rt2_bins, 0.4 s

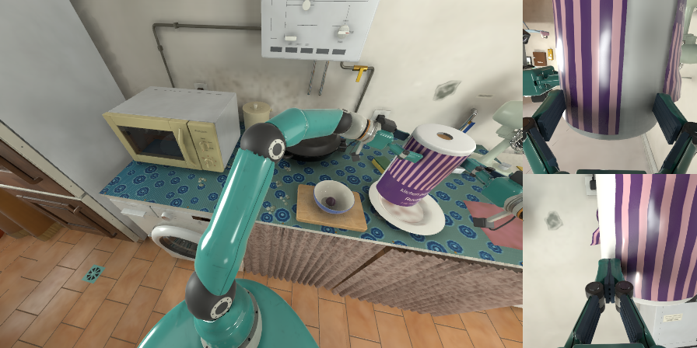R 754 31 309, 63 76 -16, -77 64 0, 0. L 709 154 307, 64 -73 -23, 75 66 -1, 96. Camera 107 66 627, 39 57 -72, 83 -56 0

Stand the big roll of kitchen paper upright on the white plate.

0 159 103 86 128 127 111 255 165 104 86 128 128 119 0
